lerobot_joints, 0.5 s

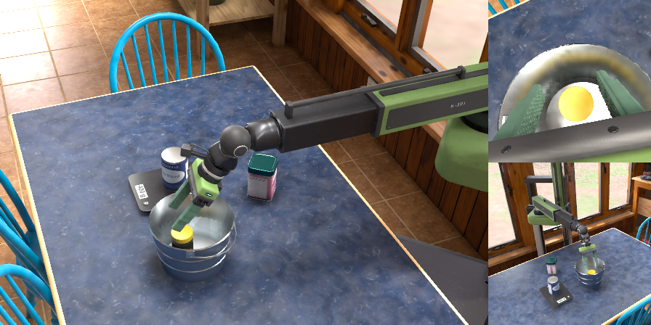R joints -45 224 -7 -57 -167, 691 611 915, 46 32 -83, 57 -82 0, 68. Torso joints 627. Camera 102 1611 2036, 30 -71 -64, -92 -40 3
{"j1.pos": -45.4, "j2.pos": 224.0, "j3.pos": -7.2, "j4.pos": -56.5, "j5.pos": -167.3, "grip.pos": 62, "t1.pos": 627.2}

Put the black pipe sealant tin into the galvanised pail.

{"j1.pos": -45.3, "j2.pos": 227.8, "j3.pos": -6.9, "j4.pos": -57.5, "j5.pos": -167.5, "grip.pos": 62, "t1.pos": 659.8}
